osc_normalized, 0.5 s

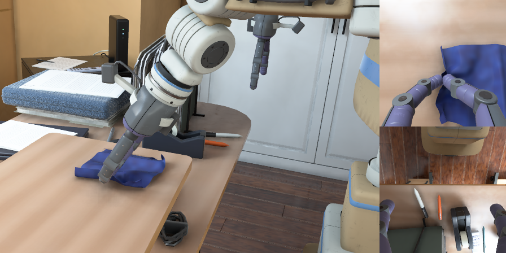R 339 -72 951, 0 0 -100, 0 100 0, 126, tips 0 -74 146, 0 74 147. L 462 472 916, 50 2 -87, 5 -100 0, 0, tips 0 7 147, 0 -7 148. Camera 192 1032 1222, 25 -90 -35, -95 -29 7

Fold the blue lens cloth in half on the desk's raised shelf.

[0.000, 0.000, 0.000, 0.000, 0.000, 0.000, -1.00, 0.000, 0.000, 0.000, 0.000, 0.000, 0.000, 0.001, -0.038, 0.073, 0.132, 0.005, -0.023, 1.00, 0.000, 0.000, 0.000, 0.000, 0.000, 0.000]
